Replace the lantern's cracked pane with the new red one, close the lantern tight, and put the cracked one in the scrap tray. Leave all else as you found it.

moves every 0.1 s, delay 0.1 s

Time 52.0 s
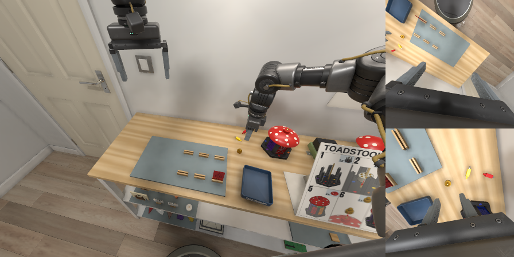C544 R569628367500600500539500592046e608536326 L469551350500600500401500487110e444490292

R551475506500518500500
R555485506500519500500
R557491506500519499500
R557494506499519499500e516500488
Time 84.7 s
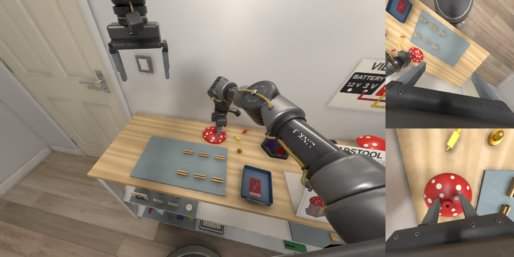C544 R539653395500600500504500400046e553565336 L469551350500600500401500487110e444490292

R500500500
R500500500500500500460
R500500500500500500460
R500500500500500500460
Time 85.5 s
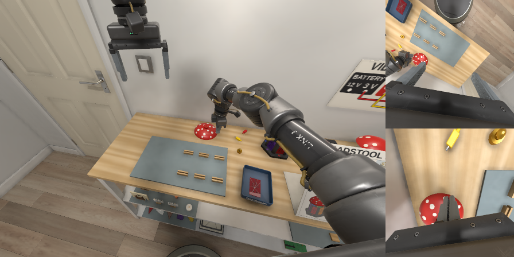C544 R538653396500600500504500400002e553565336 L469551350500600500401500487110e444490292

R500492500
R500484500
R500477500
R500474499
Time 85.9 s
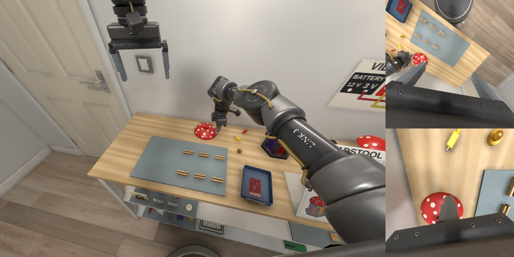C544 R538649396500600500504500400000e554561337 L469551350500600500401500487110e444490292

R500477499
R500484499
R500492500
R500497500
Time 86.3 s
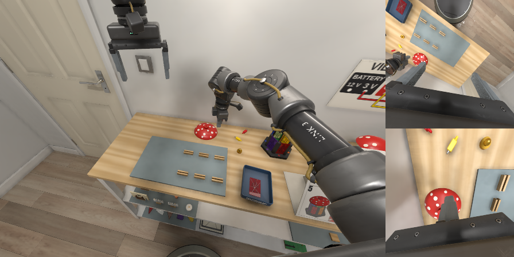C544 R538641396500600500504500400000e556555337 L469551350500600500401500487110e444490292

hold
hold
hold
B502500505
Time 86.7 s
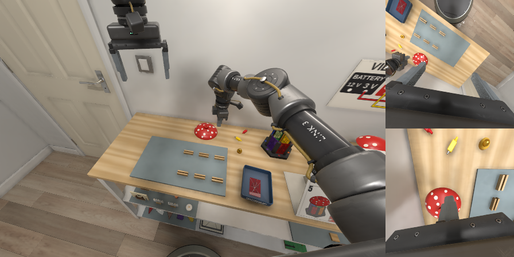C544 R538640396500600500504500400000e556555337 L469551350500600500401500487110e444490292

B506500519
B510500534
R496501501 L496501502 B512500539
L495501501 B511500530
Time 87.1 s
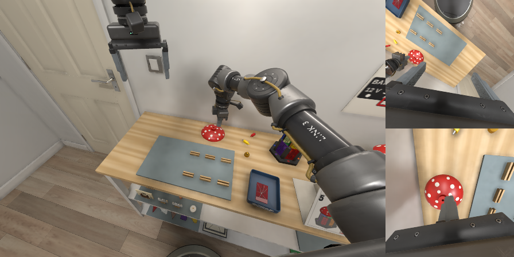C544 R538640396500600500504500400000e555555337 L469551350500600500401500487110e444490292

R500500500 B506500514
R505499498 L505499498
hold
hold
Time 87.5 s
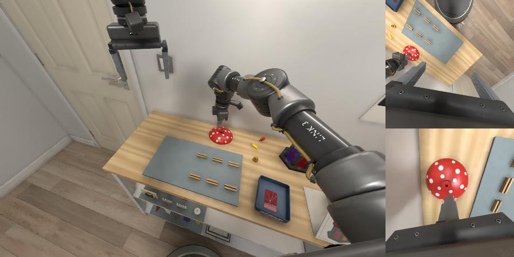C544 R538641395500600500504500400000e555555337 L469551350500600500401500487110e444491292

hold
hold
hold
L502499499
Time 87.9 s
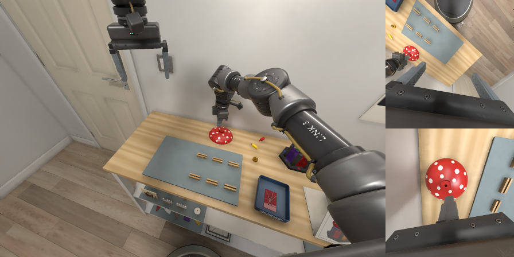C544 R539641395500600500504500400000e557555337 L469552350500600500401500487110e445490292

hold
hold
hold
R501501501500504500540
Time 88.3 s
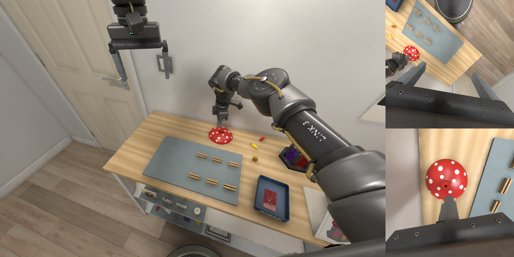C544 R538641395500600500504500400000e556555337 L469551350500600500401500487110e444490292

R505501501500508500540
R509501501500513500540
R510502501500516500530
R510502502500517500500
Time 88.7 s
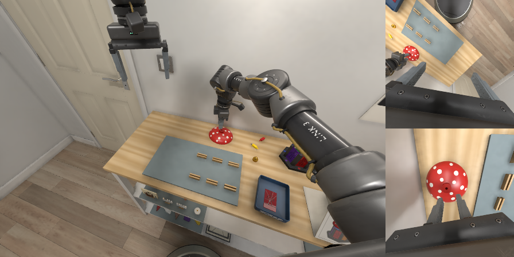C544 R541641396500600500488500401045e557557337 L469551350500600500401500487110e444490292

R509502502500516500500
R507501502500512500500
R505501501500508500500
R503500500500504500500
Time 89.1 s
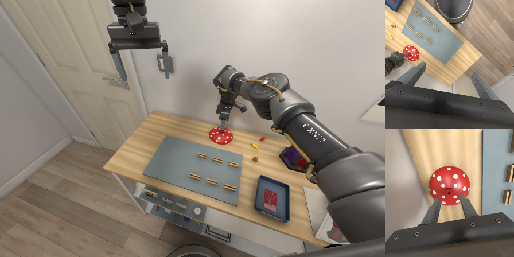C544 R545642397500600500470500405046e557559337 L469551350500600500401500487110e444490292

hold
hold
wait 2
R499507500
R498515501
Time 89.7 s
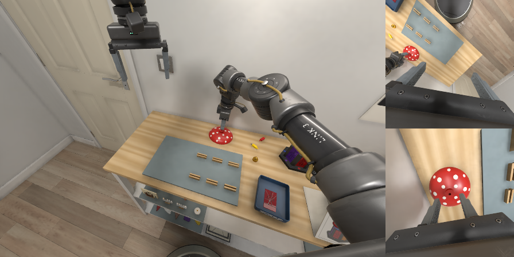C544 R545642397500600500469500405046e557559337 L469551350500600500401500487110e444490292

R498521500
R499521501
R500519500
R500514500
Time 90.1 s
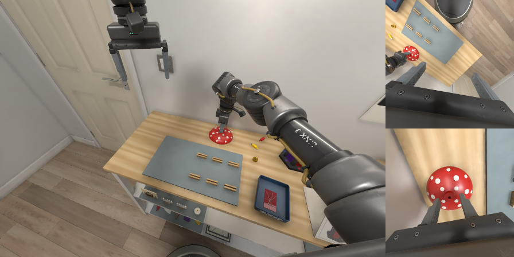C544 R544650397500600500469500405046e553566336 L469551350500600500401500487110e444490292

R500508500
hold
hold
R500500500500500500460
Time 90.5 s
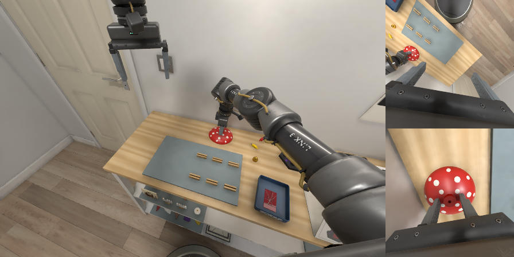C544 R544653397500600500469500405046e553568336 L469551350500600500401500487110e444490292

R500500500500500500460
R500500499500500500460
R500500499500500500472
R500498500
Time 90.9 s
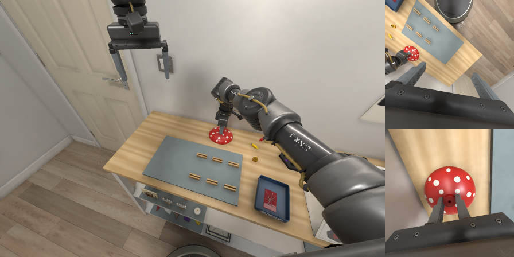C544 R544653397500600500469500405027e553568336 L469551350500600500401500487110e444490292

R500492500
R500484500
R500476500
R500473499
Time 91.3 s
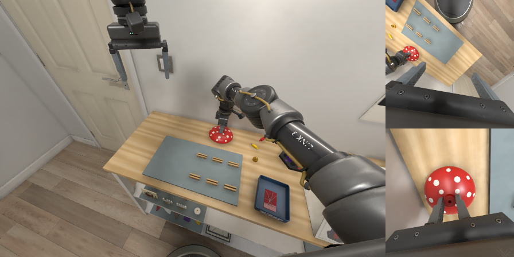C544 R544649397500600500469500405027e554564336 L469551350500600500401500487110e444490292

R500477499
R500483500
R500490500
hold
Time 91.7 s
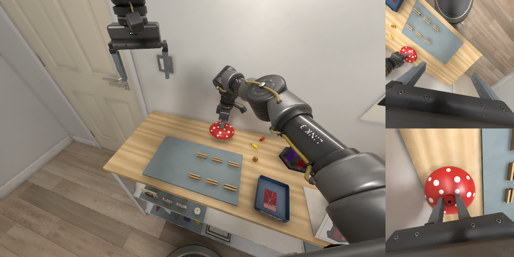C544 R544641397500600500469500405027e556559337 L469551350500600500401500487110e444490292

hold
hold
R500490499
R501478499
R505463498500499500500e517467501
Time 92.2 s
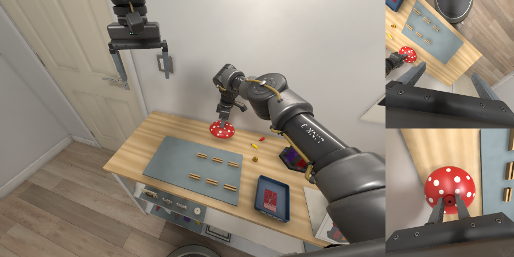C544 R544638397500600500469500405027e557556337 L469551350500600500401500487110e444490292

R509456495500497500500e525460499
R519453490500494500500e536457496
R528456486500491500500e544456492
R538464481500489500500e552460489
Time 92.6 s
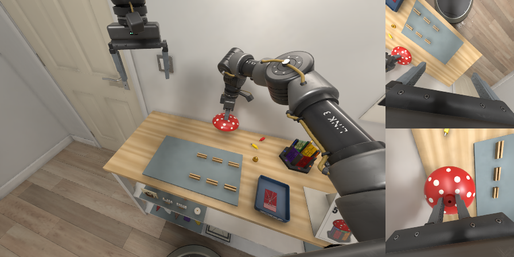C544 R550621395500600500475500403027e571538335 L469551350500600500401500487110e445490292

R544474477499487500500e556469485
R548484475499485500500
R549491476499484500500
R551495476500484500500
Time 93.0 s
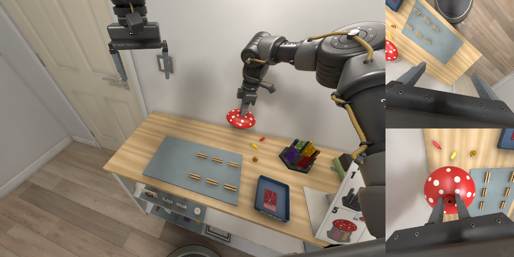C544 R565612387500600500491500400027e588530331 L469551350500600500401500487110e444491292

R551497475500484500500
R551497474500484500500
R550496474499485500500
R549496475499485500500e537493473
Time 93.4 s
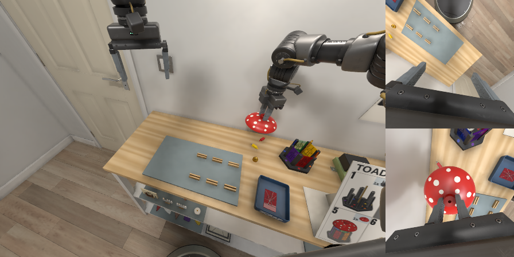C544 R589611376500600500517500401027e614526319 L469551350500600500401500487110e444491292

R550497475500484500500e537497472
R550497475500484500500e537501471
R550497475500485500500
R551497475500485499500
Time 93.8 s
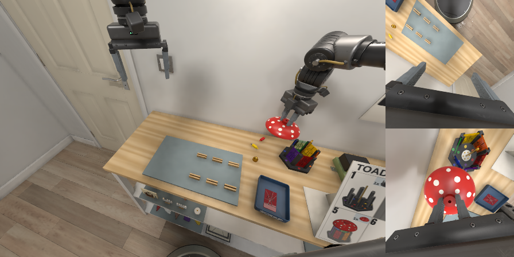C544 R609609366499600500539500408027e629526307 L469551350500600500401500487110e444490292

R549497476500484499500
R545499478500485500500
R537503482500488500500
R524510488500493499500
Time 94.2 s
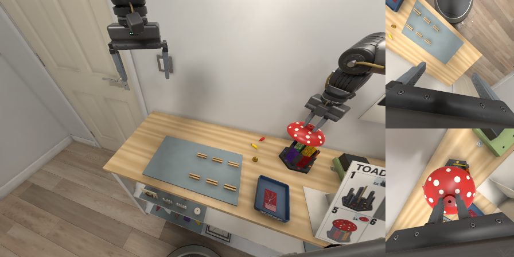C544 R629609356499600500557501418027e640529296 L469551350500600500401500487110e444491292

R511514494499497499500
R503510498
R500503500
R499499500501500500500
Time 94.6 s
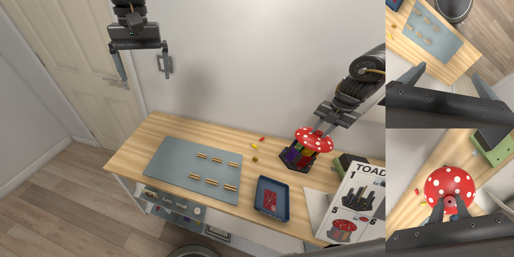C544 R634614354500600499561499421027e641531295 L469551350500600500401500487110e444491292

R499498500
hold
hold
hold
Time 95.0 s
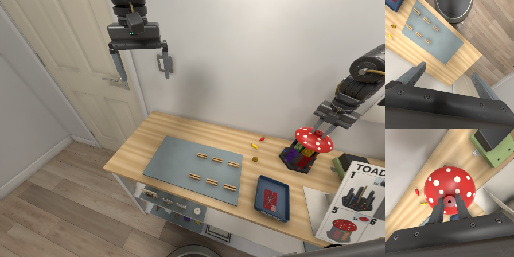C544 R634613354500600500561500421027e641531295 L469551350500600500401500487110e444491292

hold
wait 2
R499499499
hold
hold
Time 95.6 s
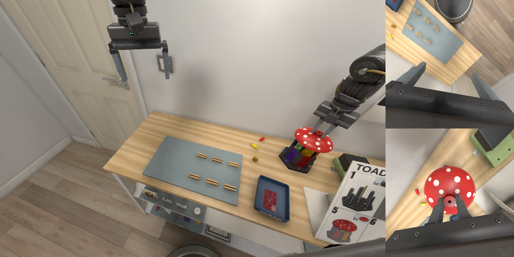C544 R633613354500600500561500421027e642531295 L469551350500600500401500487110e444491292

hold
R500507500
R500515500
R500520500
R500519499
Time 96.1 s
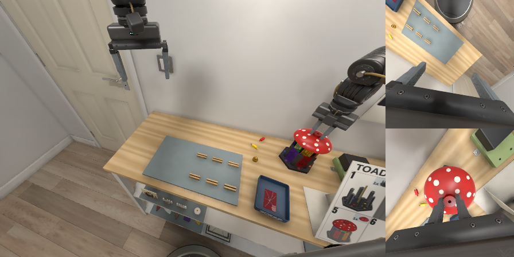C544 R633616354500600500561500421027e642532296 L469551350500600500401500487110e444491292

R500518499
R500518499
R499517500e502513502
R499515500e502516503
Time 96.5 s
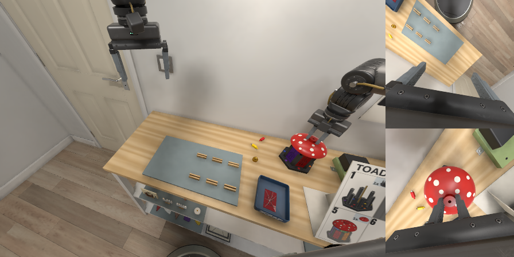C544 R634625354500600500561500421027e642538297 L469551350500600500401500487110e444491292

R500509500
hold
hold
R500500500500500500519
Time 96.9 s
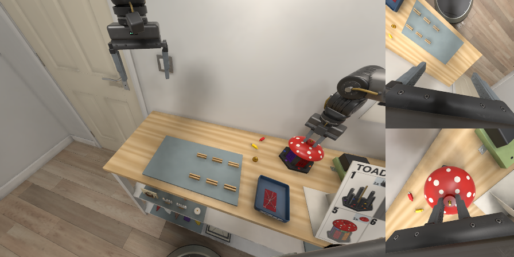C544 R633629354500600500561500421027e643540297 L469551350500600500401500487110e444490292

hold
hold
hold
hold
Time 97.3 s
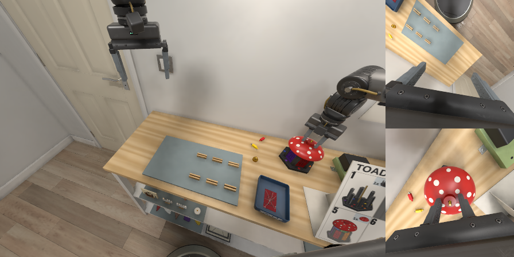C544 R634629354500600500561500421046e643540297 L469551350500600500401500487110e444491292

hold
R499498499
R500490499
R499480500500499500500
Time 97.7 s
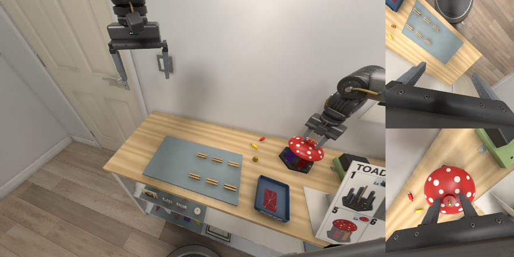C544 R634627354500600500561500421046e643540297 L469551350500600500401500487110e444490292

R493471500500497500500
R483469500500495500500
R468481500500490500500
R455495500500485500500
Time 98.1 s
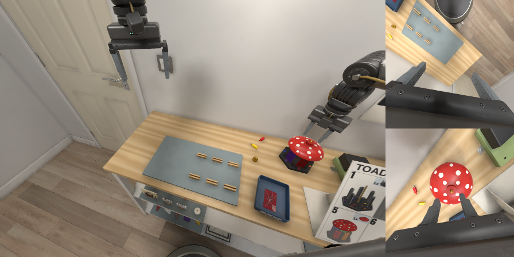C544 R627617354500600501567501426046e642535297 L469551350500600500401500487110e444491292

R447504501499482500500
R446506501499482500500e482493520
R446507500500482500500e480493521
R447510499500482501500e479496521
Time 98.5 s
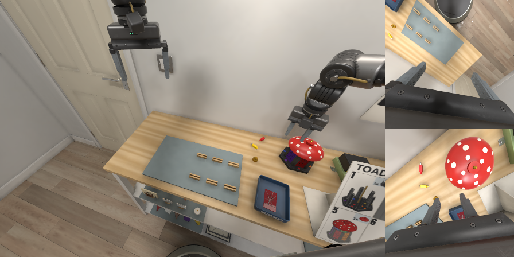C544 R606619354501600500583499445046e635533304 L469552350500600500401500487110e444491292

R450517500500483501500
R455526500500484501500
R464536500500487500500
R473542500500491500500
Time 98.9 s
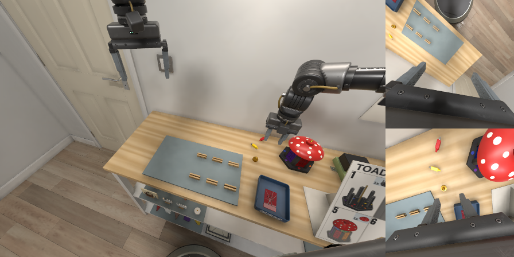C544 R587629354501600500594499465046e626535314 L469551350500600500401500487110e445490292

R483543500500494501500e489529516
R491539500500497501500e497529509
R497529500
R499520499
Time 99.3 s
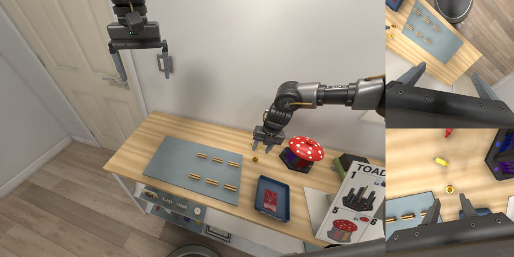C544 R582643354500600499595500470046e623544318 L469551350500600500401500487110e444490292

R500510500
hold
hold
hold
hold
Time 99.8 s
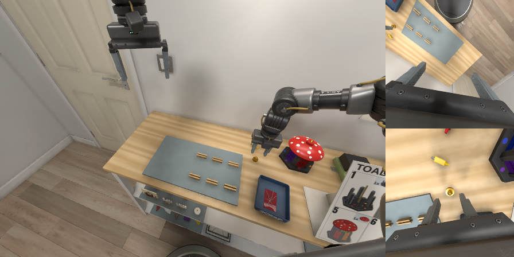C544 R582647354500600500595500470046e622548319 L469551350500600500401500487110e445490292

R500508500
R500517500
R500524500
R500525500
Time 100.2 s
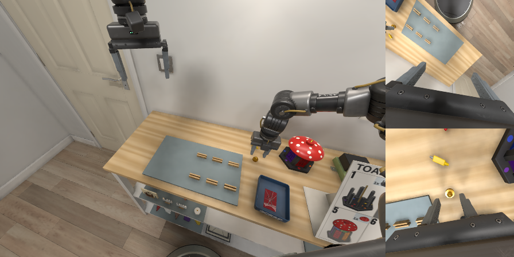C544 R582653354500600500595500470046e621551320 L469551350500600500401500487110e445490292

R500522499
R500516500
R500509500
hold
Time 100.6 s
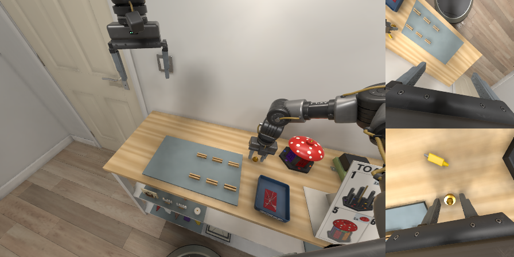C544 R582660354500600499595500470046e620556321 L469551350500600500401500487110e444490292

hold
R500499500500500500460
R500499500500500500460
R500500500500500500460
R500500500500500500460
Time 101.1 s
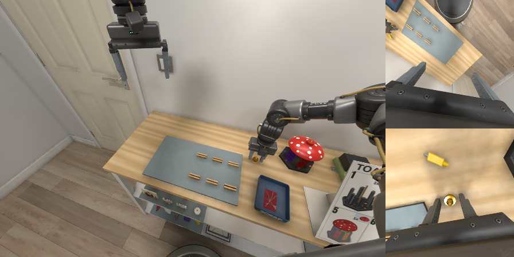C544 R582660354500600500595500470036e620556321 L469551350500600500401500487110e444490292

R500500500500500500471
hold
R500498500
R500492500
R500484500
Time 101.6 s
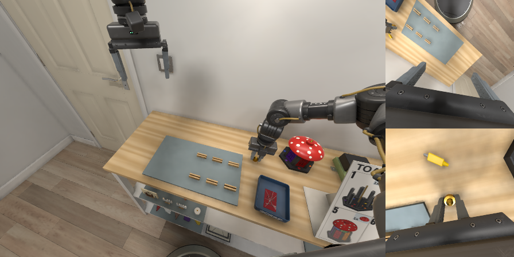C544 R582659354500600500595500470025e620555321 L469551350500600500401500487110e444490292

R499478499
R499474499
R499477500
R500483500
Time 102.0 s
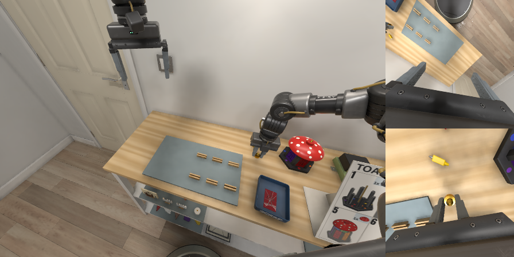C544 R582650354500600500595500470025e622550320 L469551350500600500401500487110e445490292

R501492500
R500497500
hold
hold
R500489500
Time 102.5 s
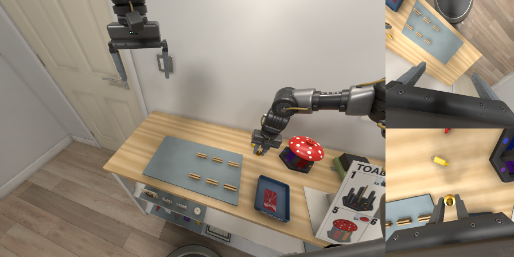C544 R582648354500600500595500470025e622549319 L469551350500600500401500487110e444490292

R501477500
R504464500500498500500
R508456499500497500500
R517453499500494500500
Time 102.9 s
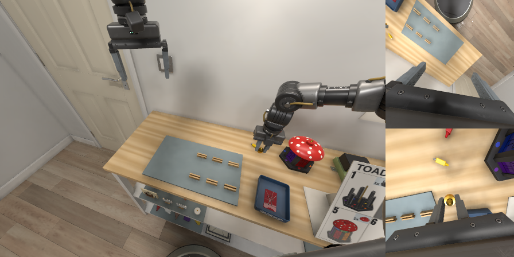C544 R583637354500600500596500472025e625542316 L469551350500600500401500487110e445490292

R527455500500491500500
R538462500500487500500
R547470500500484500500e519481475
R552481499499482499500e517483476
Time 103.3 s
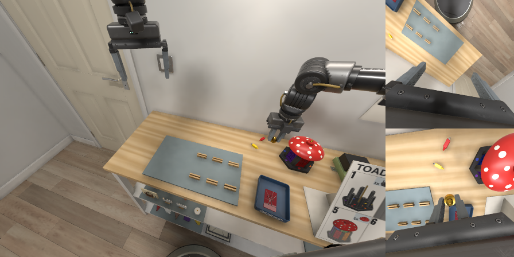C544 R593621354499600500599501483025e631536309 L469551350500600500401500487110e445490292

R554487500500482499500e516490478
R556492500500481499500e516498480
R556494500500481500500
R551497500500482500500
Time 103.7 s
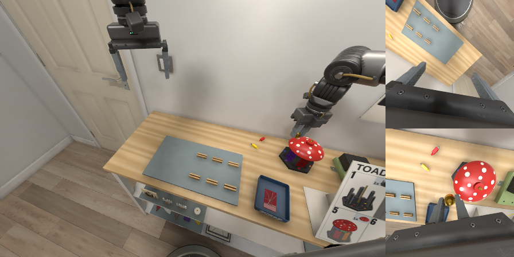C544 R615615354500600500600500509025e638532300 L469551350500600500401500487110e444490292

R543501500500485499500
R527508500500490499500
R512513500500492499500
R503510500500476499500
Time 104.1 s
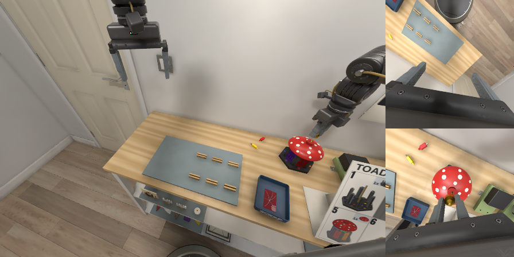C544 R633617354499600499595501531025e642534296 L469551350500600500401500487110e444490292

R501504500501456500500
R499500500501445500500
R500499499500443500500
R499499500500442500500
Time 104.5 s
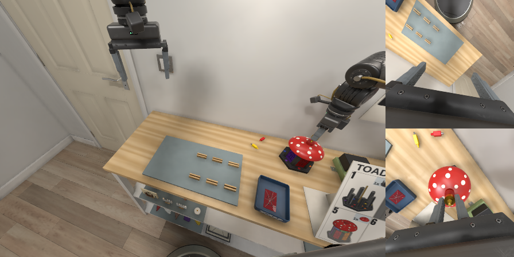C544 R634619354500600500560500580025e642534296 L469551350500600500401500487110e444490292

R499500501500447500500
R499500500500465500500
R500499500
hold
